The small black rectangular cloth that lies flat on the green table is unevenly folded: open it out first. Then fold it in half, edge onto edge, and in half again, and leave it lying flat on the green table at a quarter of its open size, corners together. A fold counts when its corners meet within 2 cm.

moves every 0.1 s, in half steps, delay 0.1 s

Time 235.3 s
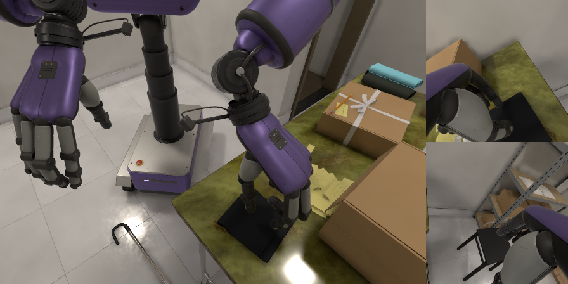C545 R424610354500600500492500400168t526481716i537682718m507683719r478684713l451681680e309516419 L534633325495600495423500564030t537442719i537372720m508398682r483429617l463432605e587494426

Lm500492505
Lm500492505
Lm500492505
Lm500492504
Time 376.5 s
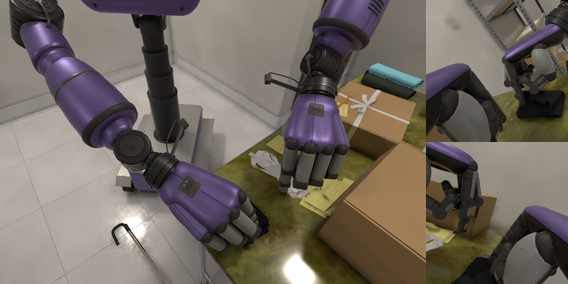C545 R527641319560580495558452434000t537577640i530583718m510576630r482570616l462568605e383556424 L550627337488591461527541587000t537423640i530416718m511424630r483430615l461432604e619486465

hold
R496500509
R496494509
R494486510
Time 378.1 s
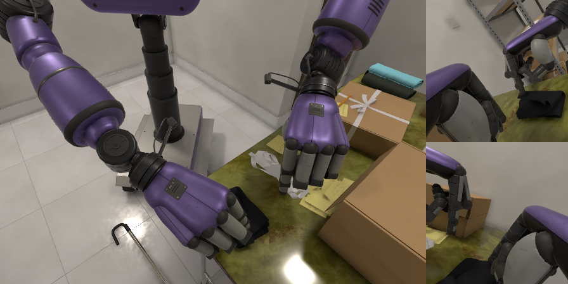C545 R521637315560579495558452434000t537577640i530583718m510576630r482570616l462568605e378553422 L550626337488591461527541587000t537423640i530416718m511424630r483430615l461432604e619486465

R484504500
R484502500
R484504500
R484504500
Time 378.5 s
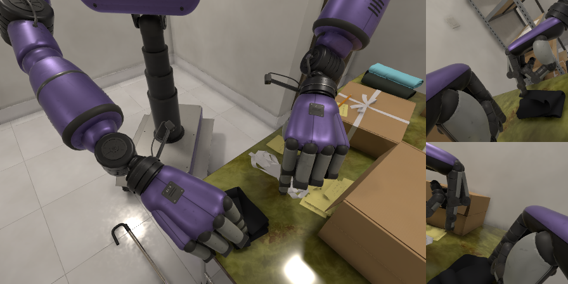C545 R519638314560580495557452434000t537577640i530583718m510576630r482570616l462568605e378554422 L550627337488591461527541587000t537423640i530416718m511424630r483430615l461432604e619486465

R482504501
R482504501
R485506502
R487510505
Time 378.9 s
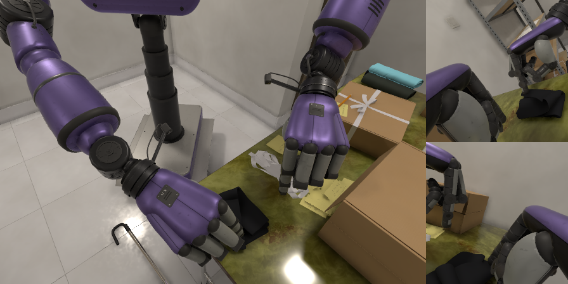C545 R516639312560580495557452434000t537577640i530583718m510576630r482570616l462568605e377555422 L550627337488591461527541587000t537423640i530416718m511424630r483430615l461432604e619486465

R491514508
R493514509
R494512510
R495510512
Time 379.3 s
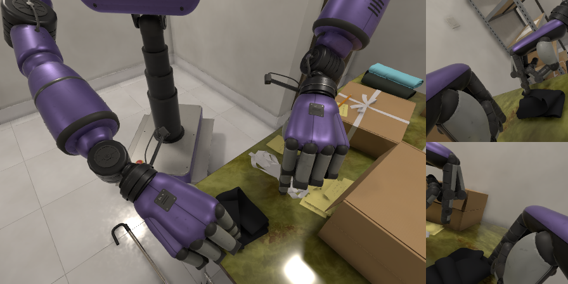C545 R515642312560580495557452434000t537577640i530583718m510576630r482570616l462568605e378557423 L550627337488591461527541587000t537423640i530416718m511424630r483430615l461432604e619486465

hold
R494504510
hold
hold
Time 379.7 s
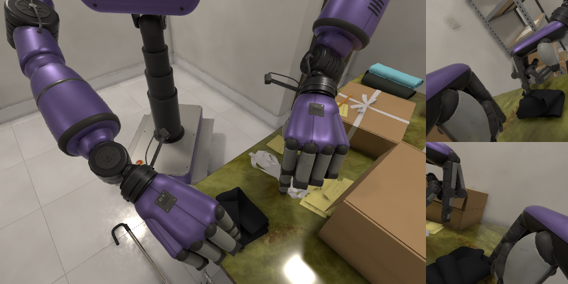C545 R515643312560580495557452434000t537577640i530584718m510576630r482570616l462568605e379558423 L550627337488591461527541587000t537423640i530416718m511424630r483430615l461432604e619486465

Ri500501500 L498502501500506500500
L495510499500514500500
L492520498499522503500
Ri500499500 L494524497498524504500
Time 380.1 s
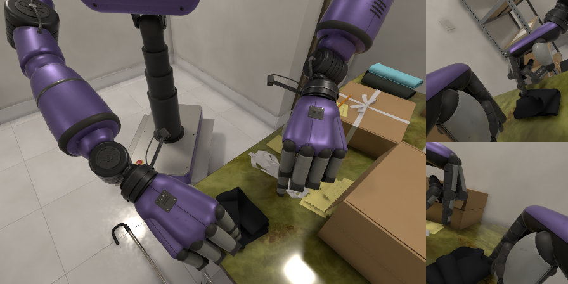C545 R515643312560580495557452433000t537577640i530584718m510576630r482570616l462568605e379558423 L548629336486592462533540585000t537423640i530416718m511424630r483430615l461432604e621489466

Ri500498500 L497516499495520503500e538606517
Ri500499500 L498506501495512503500
L498500504496508505500
L491502505496508505500e518582508
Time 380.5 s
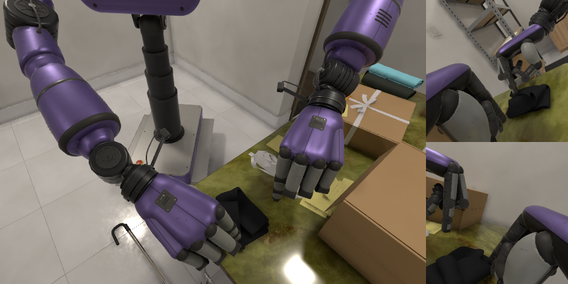C545 R515643312560580494557452434000t537577640i530584718m510576630r482570616l462568605e378558423 L546633336481592465545540580000t537423640i530416718m511424630r483430615l461432604e629505471

Re541532522 L488506507496508505500e515580505
L491504505496506505500e511576503
Re530530515 L500504504497504502500e506566503
L502500503e500534488
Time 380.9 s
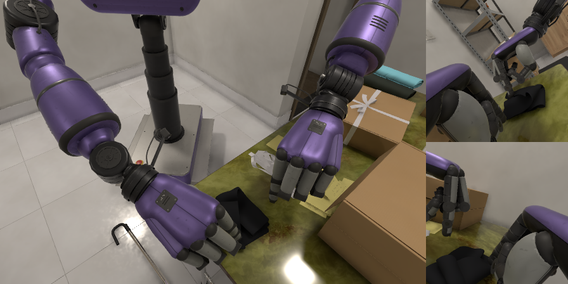C545 R515643312560580494557452433000t537577640i530584718m510576630r482570616l462568605e378558423 L545635335478591466550541577000t537423640i530416718m511424630r483430615l461432604e633519476

L496498505
hold
hold
hold
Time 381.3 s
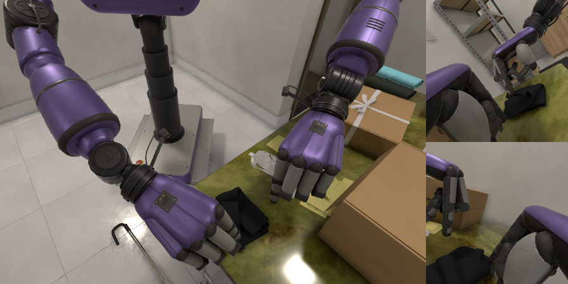C545 R515643312560579495557452434000t537577640i530584718m510576630r482570616l462568605e378558423 L546635335477591465550542576000t537423640i530416718m511424630r483430615l461432604e634524479

hold
hold
hold
hold
hold
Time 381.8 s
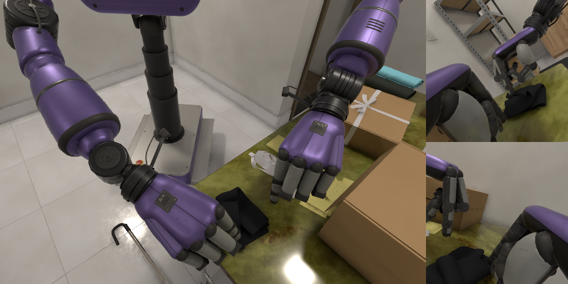C545 R515643312560580495557452434000t537577640i530584718m510576630r482570616l462568605e378558423 L546635335477591465549542576000t537423640i530416718m511424630r483430615l461432604e634524479

L492502502
L491508501e476488451
L490516499499498498500e472482445
L494518497e472482440
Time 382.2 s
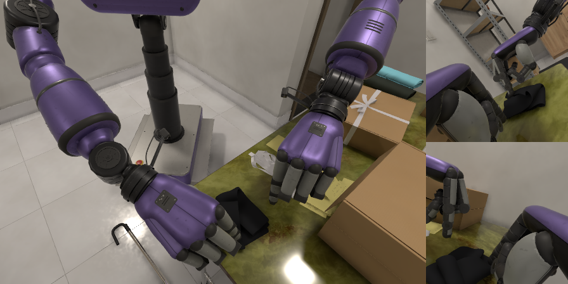C545 R515643312560580495557452433000t537577640i530584718m510576630r482570616l462568605e379558423 L545636335477591465549542576000t537423640i530416718m511424630r483430615l461432604e634523477

Ri500501500e536532518 L495520499499498498500e472484440
L494516497499496498500e472492445
L493514500e477498453
Ri499502501e540530521 L495508499e477498458
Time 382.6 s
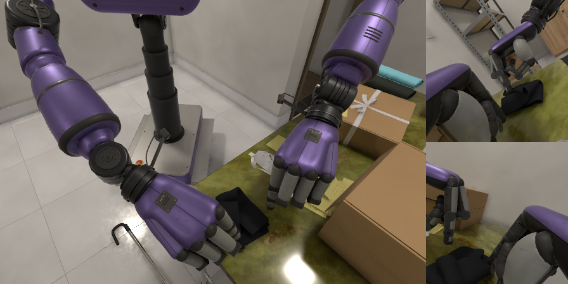C545 R515643312560580495557452433000t537577640i530583718m510576630r482570616l462568605e379558423 L544641334478590464548543577000t537423640i530416718m511424630r483430615l461432604e631520471

Ri499503501 L496504500e478498459
L496506500e479502461
L494500497500500500500e479502461
L492500495e479502461
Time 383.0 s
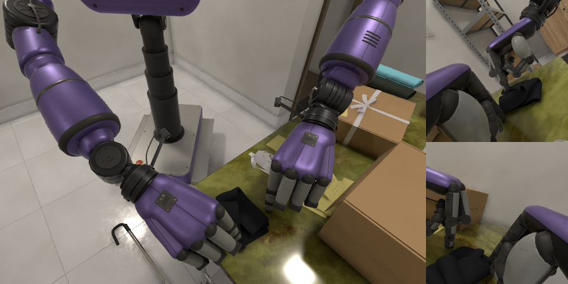C545 R515643312560580495557452433000t537577640i530585718m510576630r482570616l462568605e378558423 L543643333478591463548542577000t537423640i530416718m511424630r483430615l461432604e629519468

L492498495
L492498495
L494496494
L494496494
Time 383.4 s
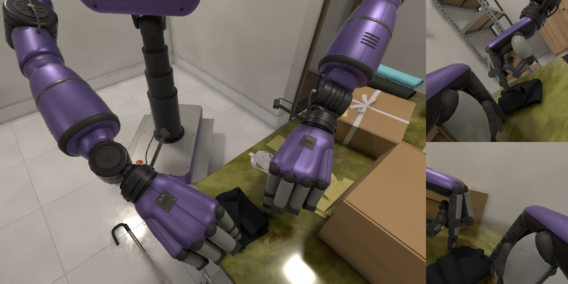C545 R515643312560580495557452434000t537577640i530585718m510576630r482570616l462568605e378558423 L541643331478591464548542577000t537423640i530417718m511424630r483430615l461432604e628518465

Ri500499500 L492496495
L491498496
L492498495
L494496497
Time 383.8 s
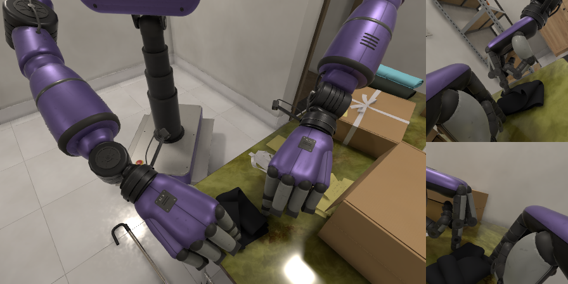C545 R515643312560580495557452434000t537577640i530584718m510576630r482570616l462568605e378558423 L540643329478591464548542577000t537423640i530417718m511424630r483430615l461432604e626518463

L497496499
hold
hold
hold
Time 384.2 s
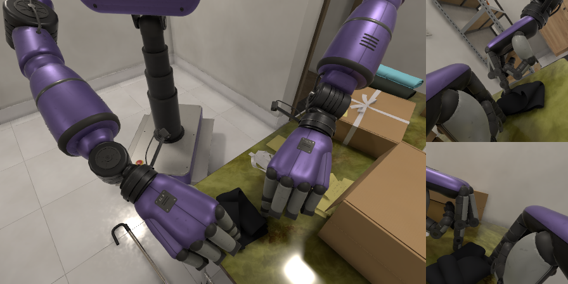C545 R515643312560580495557452434000t537577640i530583718m510576630r482570616l462568605e378558423 L539643328478591464548542577000t537423640i530417718m511424630r483430615l461432604e626517462

hold
hold
L499498505
hold
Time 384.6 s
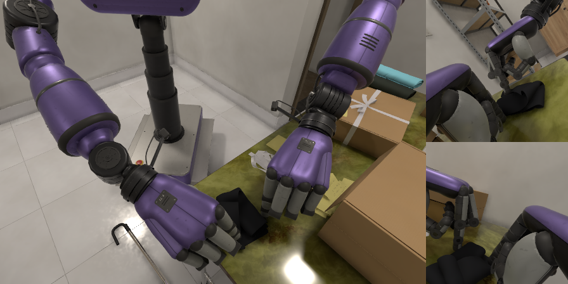C545 R515643312560580495557452434000t537577640i530583718m510576630r482570616l462568605e378558423 L540643328478591464548542577000t537423640i530417718m511424630r483430615l461432604e626517462

hold
Ri500501500 L498496504
hold
hold
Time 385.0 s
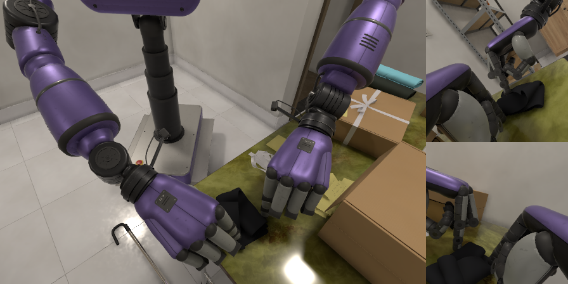C545 R515643312560580495557452434000t537577640i530583718m510576630r482570616l462568605e378558423 L540643328478591464548542577000t537423640i530416718m511424630r483430615l461432604e626517462

Ri499503501 L500496504
Ri499504501 L504496507
L505496509
L505496509
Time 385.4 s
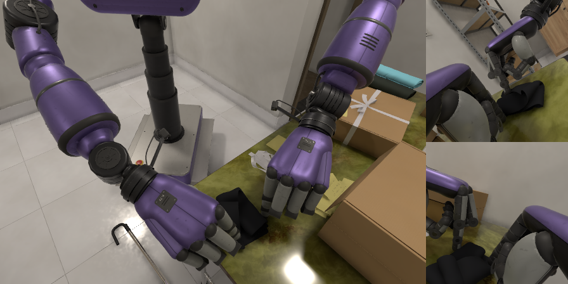C545 R515643312560580495557452434000t537577640i530583718m510576630r482570616l462568605e378558423 L540643329478591464548542577000t537423640i530416718m511424630r483430615l461432604e626517463

Ri499504501 L507496508
Ri499505502 L507496508
L506496510
L506496510
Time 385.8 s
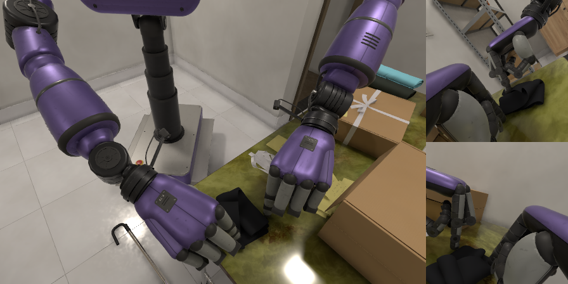C545 R515643312560580495557452434000t537577640i530583718m510576630r482570616l462568605e378558423 L542643330478591464548542577000t537423640i530416718m511424630r483430615l461432604e628519465

L504484511500496500500
L501470513500490500500
Ri500499500 L500462516500488500500
L504462514501488497500
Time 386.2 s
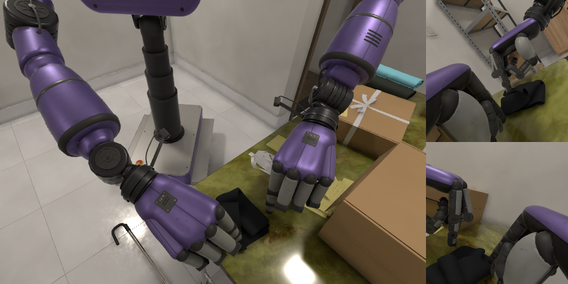C545 R515643312560580495557452434000t537577640i530587719m510576630r482570616l462568605e378558423 L543640332478590462545543578000t537423640i530416718m511424630r483430615l461432604e628515467

Ri500498499 L507464508504486495500e454420450
Ri500498499 L510464501505484497500e445414442
Ri500499500 L511462498505484497500e440416442
L515466498506484494500e440422445
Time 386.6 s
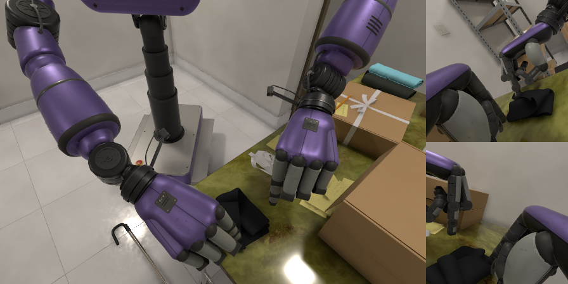C545 R515643312561579495558452434000t537577640i530583718m510576630r482570616l462568605e379558423 L544632333482590460535544583000t537423640i530416718m511424630r483430615l461432604e624500465

L513472499506486494500e442434448
L510478497504490495500
L507490500
hold
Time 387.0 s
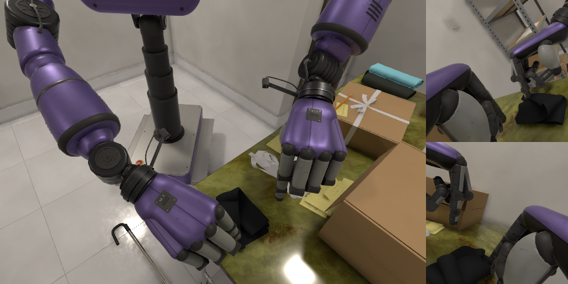C545 R515643312560580495558452434000t537577640i530584718m510576630r482570616l462568605e379558423 L547627333487591460526542587000t537423640i530416718m511424630r483430615l461432604e618488461

hold
L501496502
hold
hold
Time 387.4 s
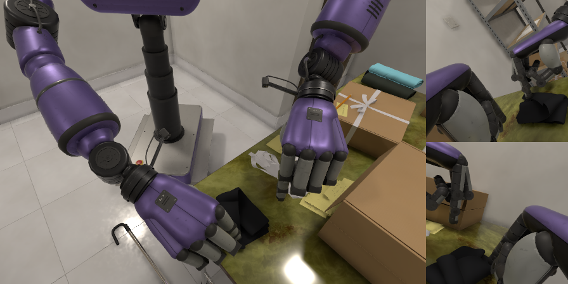C545 R515643312560580495557452434000t537577640i530584718m510576630r482570616l462568605e379558423 L547627333488591461527541587000t537423640i530416718m511424630r483430615l461432604e616486460

hold
L504496502
hold
hold
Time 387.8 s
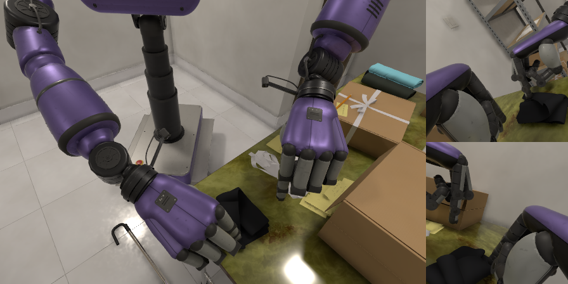C545 R515643312560580495557452434000t537577640i530584718m510576630r482570616l462568605e379558423 L547626333489591461527541587000t537423640i530416718m511424630r483430615l461432604e616486460

hold
L492502498497498499500
L483508494494496501500
L471516489490496503500
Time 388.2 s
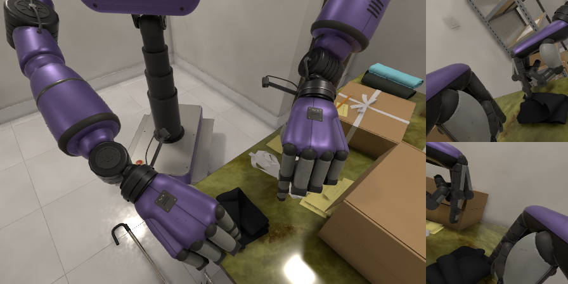C545 R515643312560580495557452434000t537577640i530584718m510576630r482570616l462568605e379558423 L547626332489591460526541587000t537423640i530416718m511424630r483430615l461432604e616486460

L463520489486496504500e476548440
Ri500500499 L462524487484498505500
L461526488482498506500
Ri500499499 L467528491484500505500
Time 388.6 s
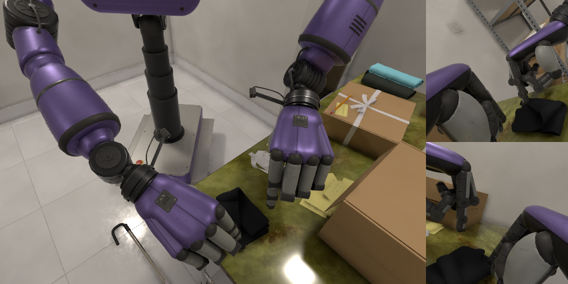C545 R515643312560580494557452433000t537577640i530584718m510576630r482570616l462568605e378558423 L540630329488587452523549584000t537423640i530416718m511424630r483430615l461432604e613493452

Ri499505502 L474526495486500504500
Ri501495499 L482520497490502503500
Ri500501500 L490516499e480534466
Ri500496498 L497516499e480520470
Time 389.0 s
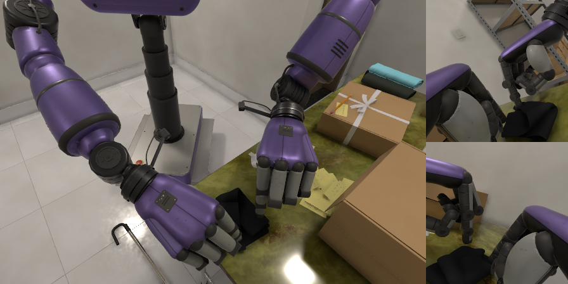C545 R515643312560580494557452433000t537577640i530586718m510576630r482570616l462568605e378558423 L534636326487582445521557580000t537423640i530416718m511424630r483430615l461432604e612503446

Ri502488496 L496514498e476518468
Ri502487496 L495514499
Ri503485495 L491508493
Ri501492496 L491504493
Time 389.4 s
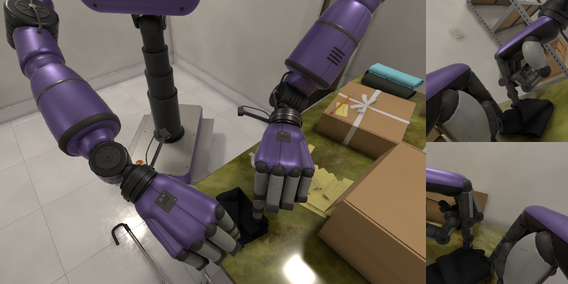C545 R515643311560579494557452433000t537577640i531578716m510576630r482570616l462568605e379558423 L533639325486582444521557579000t537423640i530416718m511424630r483430615l461432604e610505443

L490500492
Ri501495497 L490496492
Ri501496498 L491498493
hold
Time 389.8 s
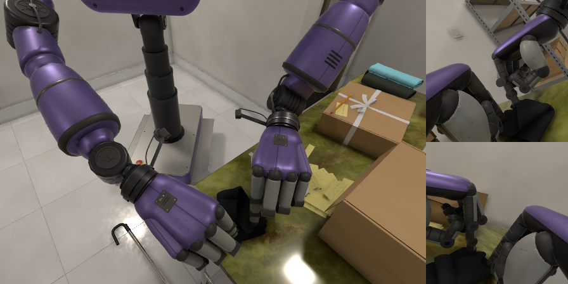C545 R515642312560580495557452433000t537577640i532573713m510576630r482570616l462568605e379558423 L531640323486582445521557579000t537423640i530416718m511424630r483430615l461432604e608506441

hold
hold
Ri500497499
hold
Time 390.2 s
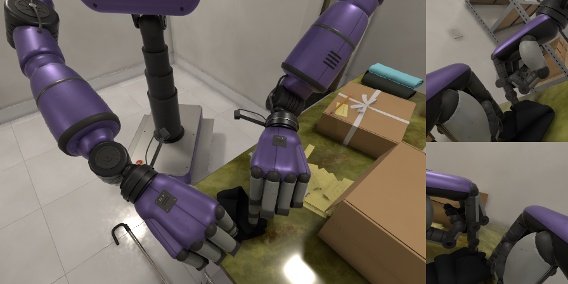C545 R515642312560580495557452433000t537577640i533572713m510576630r482570616l462568605e379558423 L530640322486582444521557579000t537423640i530416718m511424630r483430615l461432604e607506440

hold
Ri500498499
Ri500499500 L500498500
Ri499500500
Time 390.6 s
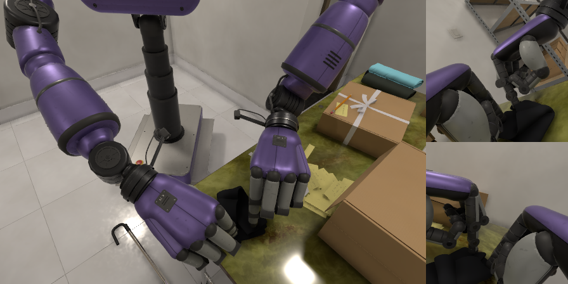C545 R515642312560580495557452433000t537577640i532572713m510576630r482570616l462568605e379558423 L530640322486582444521557579000t537423640i530416718m511424630r483430615l461432604e608506440

hold
Ri500499499
Ri500498498
Ri500498499 L498500501
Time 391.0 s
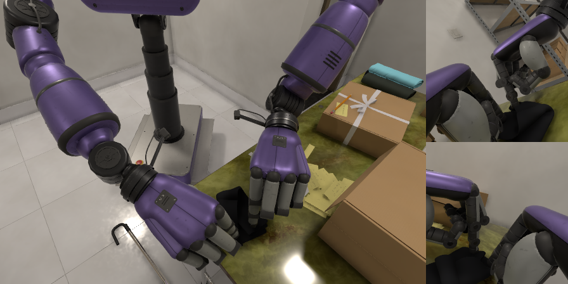C545 R515643312560580495557452433000t537575641i531577715m510576630r482570616l462568605e379558423 L530640322486582444521557579000t537423640i530416718m511424630r483430615l461432604e607506440

Ri500499499 L496502500
Ri499500500 L494504497
Ri499501500 L491502496
Ri499502500 L488500495
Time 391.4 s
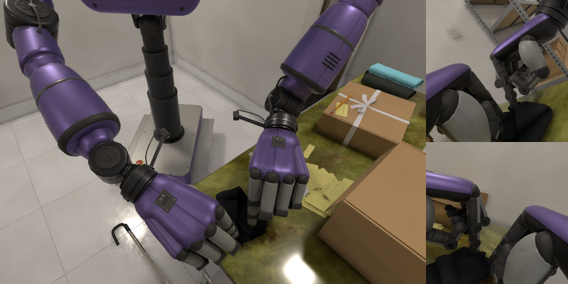C545 R515643312560580495557452433000t537575641i531577716m510576630r482570616l462568605e379558423 L529641321486582444521557579000t537423640i530416718m511424630r483430615l461432604e607507439

Ri499504501 L489498497
L495498499
Ri499504501 L498498501
Ri498505501
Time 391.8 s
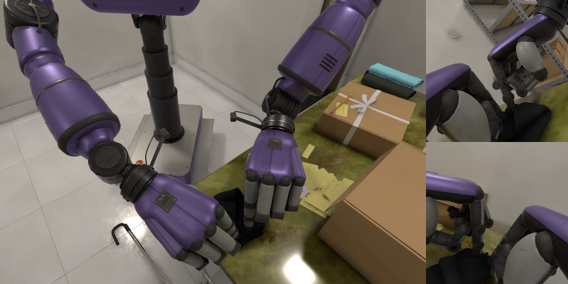C545 R515643312560580495557452433000t537576641i531578716m510576630r482570616l462568605e379558423 L527641320486582445521557579000t537423640i530416718m511424630r483430615l461432604e605507438

Li500499500
Ri498506502
Ri498506502 L504498502
Ri498507502 L506498503i500501500
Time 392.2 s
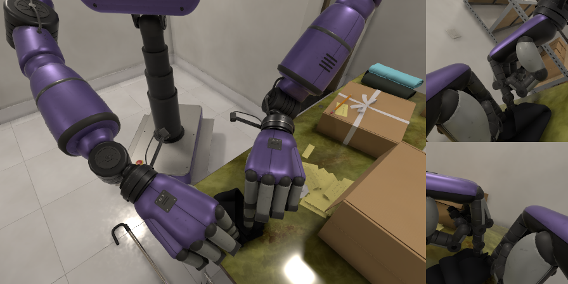C545 R515643312560580495557452433000t537576641i531579716m510576630r482570616l462568605e379558423 L527641320486582444521557579000t537423640i530416718m511424630r483430615l461432604e605507438

Ri498507502 L508498505i500503499
Ri498507502 L509498507i500501499
Ri498507502 L509494507e487504487
L505486504i500501500e485496486
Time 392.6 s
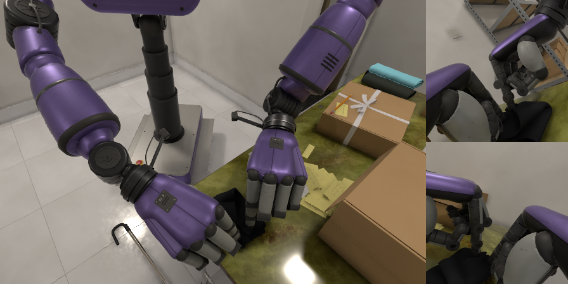C545 R515643312560580495557452434000t537577641i530583718m510576630r482570616l462568605e379558423 L528641321486582444521557579000t537423640i530418717m511424630r483430615l461432604e606507439

L504476500i499493502
L506472499i500500501
L510472497
L509478499
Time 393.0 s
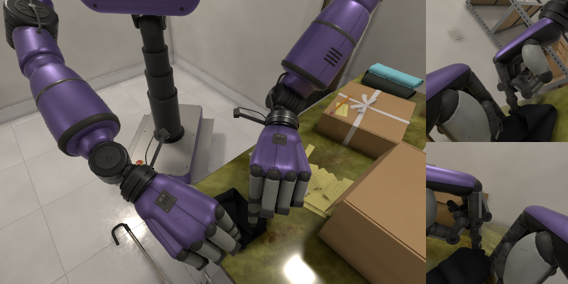C545 R515643312560580495557452434000t537577641i530585718m510576630r482570616l462568605e378558423 L530637321486582444521558579000t537423640i530416718m511424630r483430615l461432604e607504441

L506484499
Ri498504501 Li500501500
hold
Ri499503501 L501498502i500501500
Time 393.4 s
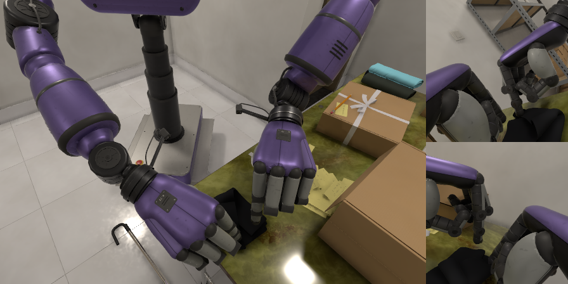C545 R515643312560580495557452434000t537577641i530585718m510576630r482570616l462568605e378558423 L531634321486582445522557579000t537423640i530416718m511424630r483430615l461432604e609502443

hold
L500498500i500499500
Ri499500500 L496502498
L491506493
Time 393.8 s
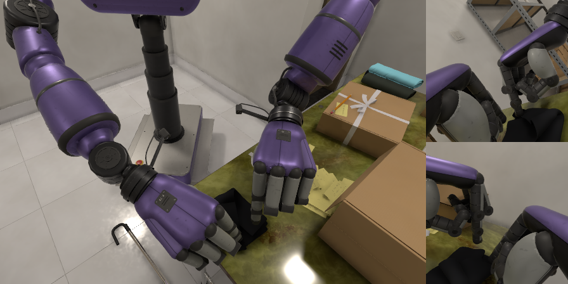C545 R515643312560580495557452434000t537577641i529587719m510576630r482570616l462568605e378558423 L531634320486582444521557579000t537423640i530418717m511424630r483430615l461432604e609502443

Ri499499500 L489508490e469514463
Ri499498499 L492506491e470514464
Ri500498499 L495506496e476516470
L497506499e477516472
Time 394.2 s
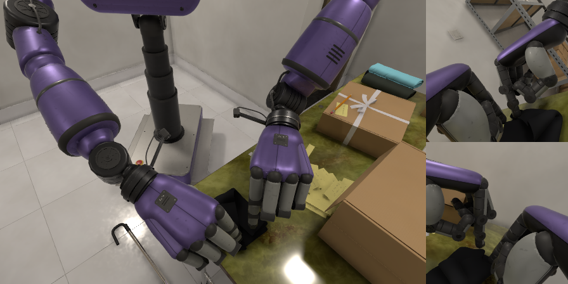C545 R515643312560580495557452434000t537577641i530587719m510576630r482570616l462568605e379558423 L529636318486582445521557579000t536423640i531419717m511424630r483430615l461432604e606503440

Ri500497499 L498508501e477518472
Ri500494498 L497506499i499497501
Ri501493498 L497506499
Ri500496499 L499504498
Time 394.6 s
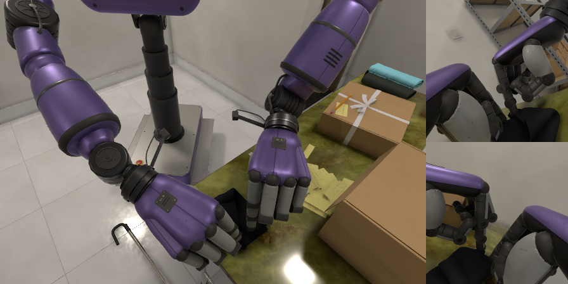C545 R515643312560580495557452434000t537577641i530586718m510576630r482570616l462568605e379558423 L528638318486582445521557579000t536423640i531419717m511424630r483430615l461432604e605504438

L498504497
L495502496
Ri499499500 L494502494
L495502496
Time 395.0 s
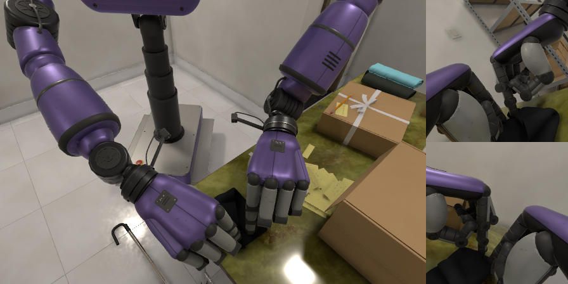C545 R515643312560580495557452434000t537577641i530583718m510576630r482570616l462568605e379558423 L527639316486582445521557579000t536423640i530418717m511424630r483430615l461432604e604505437

L495504496
L496504498
L496502498
L498502501
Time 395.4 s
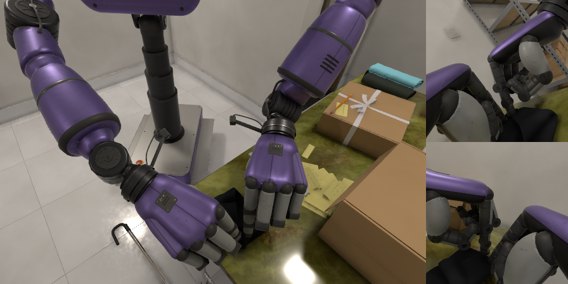C545 R515643312560580495557452434000t537577641i530584718m510576630r482570616l462568605e379558423 L526640315486582445521557579000t536423640i530418717m511424630r483430615l461432604e602506435

L501500502
hold
Ri500498499
Ri500497498
